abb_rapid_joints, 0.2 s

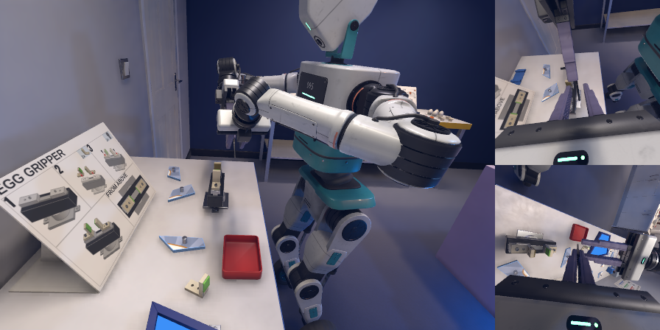R joints 80 32 -69 109 -82 65 -106, 415 61 266, 0 69 -73, -1 73 69, 4. L joints 85 63 -79 115 -58 60 -45, 408 98 254, 0 -73 -68, -100 0 0, 30. Torso joints 384. Base. Camera 526 782 517, -21 -88 -43, -98 20 8
T_ROB_R: MoveAbsJ [80.0,31.6,-69.5,108.8,-82.4,65.2,-105.9], vmax, fine, tool0;
T_ROB_R: g_MoveTo 4.4;
T_ROB_L: MoveAbsJ [84.7,63.1,-79.4,114.9,-58.1,60.5,-45.3], vmax, fine, tool0;
T_ROB_L: g_MoveTo 29.7;
Set_torso [383.9];
Set_base [0.0,0.0,0.0];

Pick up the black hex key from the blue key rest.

T_ROB_R: g_MoveTo 0.0;
T_ROB_L: MoveAbsJ [87.4,66.5,-77.1,114.1,-55.5,67.2,-46.2], vmax, fine, tool0;
T_ROB_L: g_MoveTo 45.7;
